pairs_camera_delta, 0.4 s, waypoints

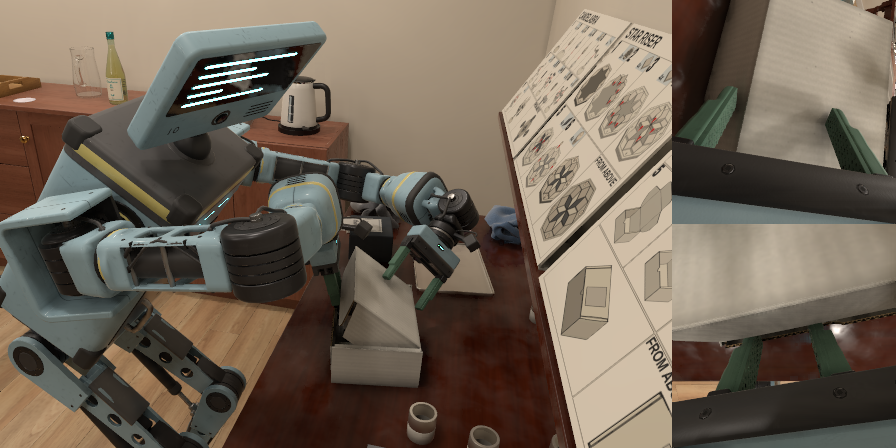R 1 133 1052, 22 88 41, -4 43 -90, 44. L 136 128 1046, -58 75 -33, -69 -66 -28, 85. Base. Camera 669, 4 -90 -43

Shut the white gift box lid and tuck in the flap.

R: position x=+0 y=+0 z=+0 rotation rx=+0.1 ry=+0.1 rz=-0.1 | L: position x=-6 y=+2 z=+0 rotation rx=-0.1 ry=+2.3 rz=-4.3 grip=+1 | base forward=+0 left=+0 turn_left=+0.0
